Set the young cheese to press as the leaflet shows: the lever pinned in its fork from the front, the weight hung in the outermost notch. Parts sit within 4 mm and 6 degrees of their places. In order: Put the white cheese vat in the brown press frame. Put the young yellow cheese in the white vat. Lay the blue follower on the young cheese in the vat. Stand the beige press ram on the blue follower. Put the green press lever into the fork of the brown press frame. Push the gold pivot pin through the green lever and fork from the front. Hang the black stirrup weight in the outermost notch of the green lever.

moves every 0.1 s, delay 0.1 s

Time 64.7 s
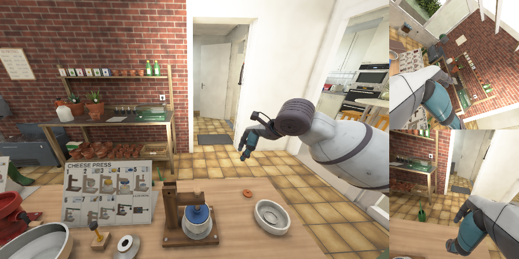C524 R554579370466594505518501598031t521522653i522593654m509554593e653580283 L361488314543512589589479460119t521514652i530370654m506370654e333576207

B540534478
B537532480
B533529482
B530526484
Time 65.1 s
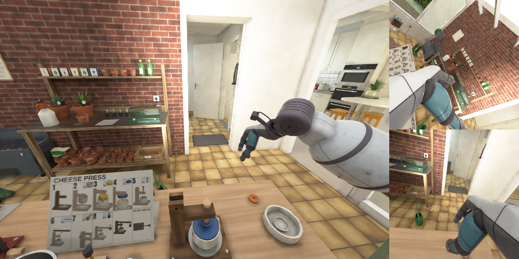C524 R554580370466594505518501598031t521522653i522593654m509554593e653580283 L361488314543512589589479459119t521514652i530370654m506370654e334576206

B525522486
B521518489
B516514492
B511510494
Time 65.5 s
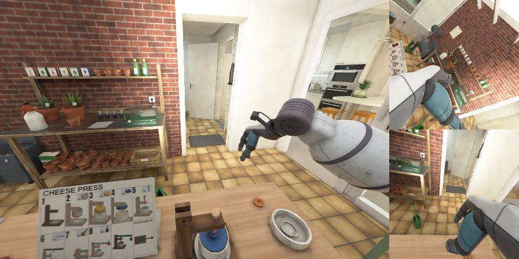C524 R554580370466594505518501598031t521522653i522593654m509554593e654580283 L361488314543512589589479459119t521514652i530370654m506370654e335576205

B505505497
hold
hold
hold
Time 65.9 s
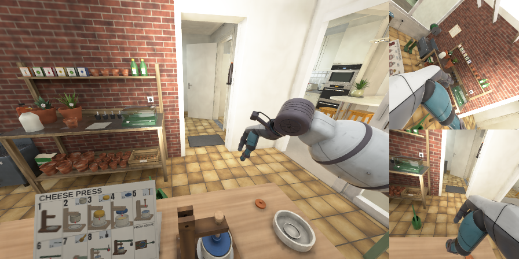C524 R554580370466594505518501598031t521522653i522593654m509554593e655580283 L361488314543512589589479459119t521514652i530370654m506370654e336576204

hold
hold
hold
hold
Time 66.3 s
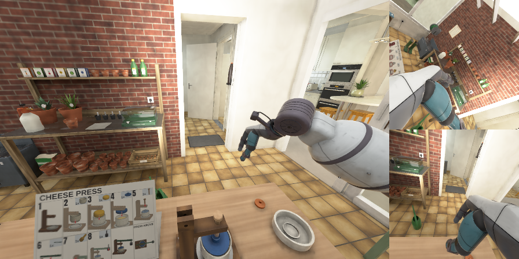C524 R554580370466594505518501598031t521522653i522593654m509554593e654580283 L361488314543512589589479459119t521514652i530370654m506370654e335576204

hold
hold
hold
hold
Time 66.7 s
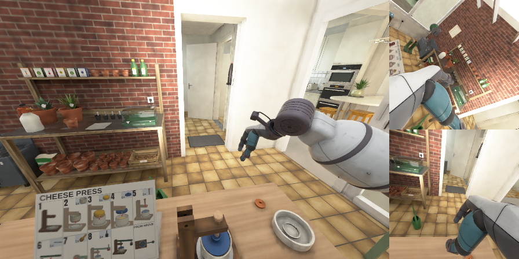C524 R554580370466594505518501598031t521522653i522593654m509554593e654580283 L361488314543512589589480459119t521514652i530370654m506370654e335576204

Li501500500
Li502500500m501500500
Li503500500m502500500
Lm503500500
hold
